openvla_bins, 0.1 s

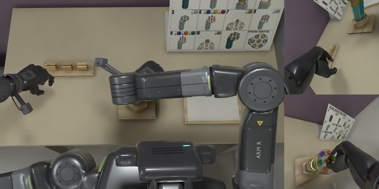R 15 -40 918, 0 30 95, 65 -72 23, 13, tips 16 28 125, 15 66 126, 6 44 70, -10 41 62, -21 41 56. L -334 -24 1017, -2 30 95, -65 72 -24, 13, tips 15 -27 125, 15 -67 125, 7 -44 74, -10 -40 66, -21 -39 60. Base. Camera 1091, 1 -31 -95

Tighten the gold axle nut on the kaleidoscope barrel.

128 128 128 128 128 128 42 124 129 128 131 128 128 128 128 128 128 128 128 128 128 128 128 128 128 128 128 128 34 128 128 128 128 128 128 128 128 128 128 128 128 128 128 128 128 128 128
